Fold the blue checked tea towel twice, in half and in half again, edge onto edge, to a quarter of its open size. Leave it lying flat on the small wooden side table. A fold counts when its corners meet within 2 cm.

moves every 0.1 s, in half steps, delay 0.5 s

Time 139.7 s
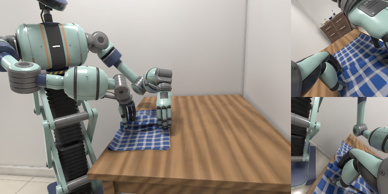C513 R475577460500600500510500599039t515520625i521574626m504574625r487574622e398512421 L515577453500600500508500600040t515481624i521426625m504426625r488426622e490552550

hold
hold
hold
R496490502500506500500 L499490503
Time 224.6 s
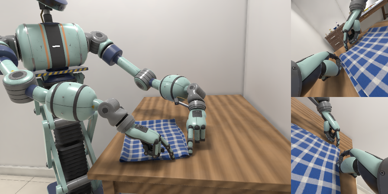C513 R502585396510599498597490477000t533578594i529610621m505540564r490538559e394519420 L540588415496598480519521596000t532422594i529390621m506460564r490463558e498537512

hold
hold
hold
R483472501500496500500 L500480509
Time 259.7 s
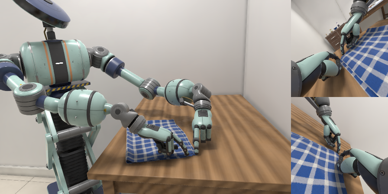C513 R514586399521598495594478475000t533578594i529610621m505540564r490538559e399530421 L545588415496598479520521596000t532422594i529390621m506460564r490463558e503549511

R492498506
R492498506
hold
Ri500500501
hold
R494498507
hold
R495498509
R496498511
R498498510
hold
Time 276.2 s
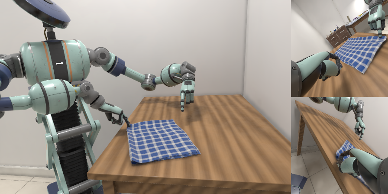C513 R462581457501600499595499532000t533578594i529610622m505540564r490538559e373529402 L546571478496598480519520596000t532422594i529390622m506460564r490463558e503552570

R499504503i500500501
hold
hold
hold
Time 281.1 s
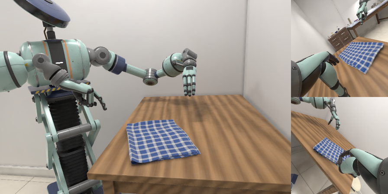C513 R445549425507600500599493510000t533573601i528610621m505539568r490537560e341511392 L549554487496598480519521596096t515512623i521394624m504394625r488393621e506544573

Rr500508498
hold
Rt499500500r500501500
hold
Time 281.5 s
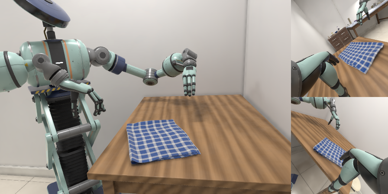C513 R445549425507600500599493510088t518496625i521606624m504594626r488591624e341511392 L549554487496598480519521596096t515512623i521394624m504394625r488393621e506544573

hold
hold
hold
hold
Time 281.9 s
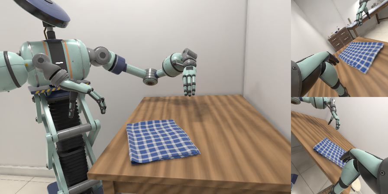C513 R445549425507600500599493510096t516488623i521606624m504606626r488606622e341511392 L549554487496598480519521596096t515512623i521394624m504394625r488393621e506544573

hold
hold
hold
hold
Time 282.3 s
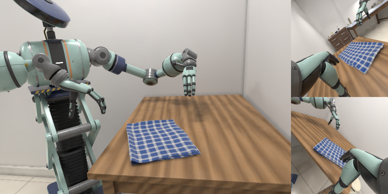C513 R445549425507600500599493510096t515488623i521606624m504606626r488607622e341511392 L549554487496598480519521596096t515512623i521394624m504394625r488393621e506544573

hold
hold
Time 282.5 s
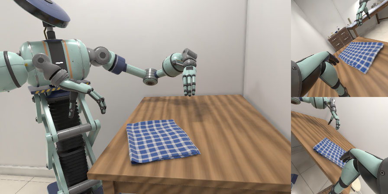C513 R445549425507600500599493510096t515488623i521606624m504606626r488607622e341511392 L549554487496598480519521596096t515512623i521394624m504394625r488393621e506544573

hold
hold
hold
hold
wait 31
done
